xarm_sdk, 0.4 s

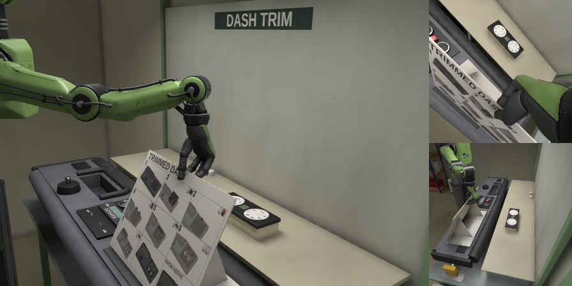R 641 -336 1151, -41 -47 -78, 60 50 -62, 0, tips 15 37 124, 21 50 125, 4 49 124, -12 46 121. Base. Camera 696 -1280 1505, 2 96 -27, 100 -2 1
arm.set_servo_cartesian([641.3, -336.5, 1151.3, -141.3, 4.6, 133.0])
arm.set_gripper_position(0)
arm.move_thumb(15.3, 37.0, 123.8)
arm.move_index(21.2, 49.8, 125.3)
arm.move_middle(4.4, 48.7, 124.0)
arm.move_ring(-12.2, 46.1, 120.9)
base.move(0.0, 0.0, 0.0)

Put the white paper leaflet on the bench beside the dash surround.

arm.set_servo_cartesian([641.8, -336.2, 1151.4, -141.0, 4.7, 133.0])
arm.move_thumb(15.9, 71.3, 106.6)
arm.move_index(18.5, 28.9, 114.3)
arm.move_middle(4.7, 44.4, 121.8)
arm.move_ring(-11.1, 41.6, 118.5)
base.move(0.1, 0.0, 0.0)
